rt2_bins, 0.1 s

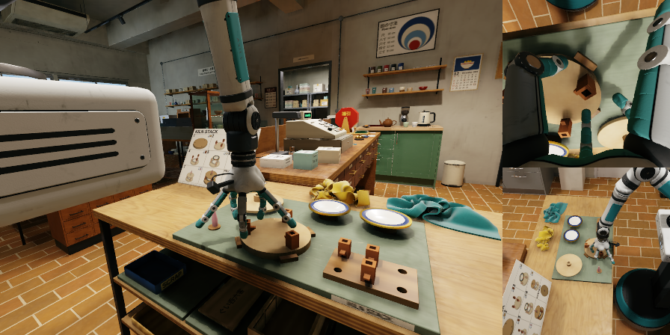R 481 38 61, 0 0 -100, 88 47 0, 91, tips 0 -53 147, 110 -36 132, 32 43 146, -32 44 146, -112 -36 130. Base. Camera 40 -279 325, 81 54 -22, 55 -84 -4

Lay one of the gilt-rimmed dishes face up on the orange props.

0 128 128 133 128 128 128 74 128 125 128 129 128 127 130 130 128 126 130 128 128 128 128 128 128 128
